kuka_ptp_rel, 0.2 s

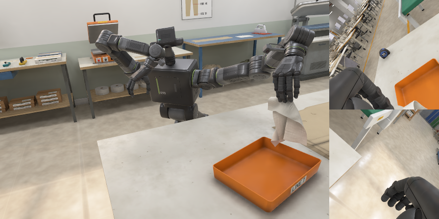R joints 151 12 -97 113 -70 107 -47, 380 -38 1004, -1 -6 -100, 74 -67 3, 65, tips 15 7 125, 21 87 125, 4 86 125, -13 87 122, -27 89 109. L joints 146 63 -99 42 106 -82 -43, 557 606 1106, 22 10 -97, -92 35 -17, 0, tips 14 -32 123, 20 -44 124, 6 -46 125, -13 -47 122, -27 -49 110. Torso joints 143. Camera 1380 584 1407, -83 -41 -39, -42 91 -6

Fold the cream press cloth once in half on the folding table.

R: GRIP(65.1)
